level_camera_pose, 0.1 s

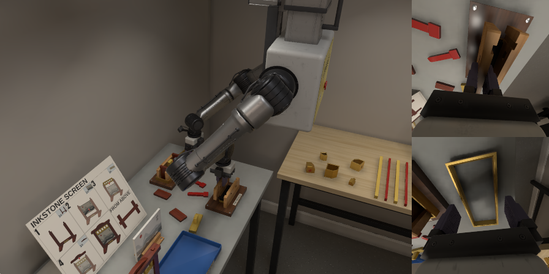R -55 1071 1557, 0 100 -1, 53 1 85, 89. L 72 1021 1259, 0 100 0, 90 0 -43, 13. Base. Camera 1114, 0 53 85, 100 0 0
R486768639500600499553501585089 L518755565500600500590500457013 B500500500

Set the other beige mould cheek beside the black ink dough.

L518757564500600500590500457000
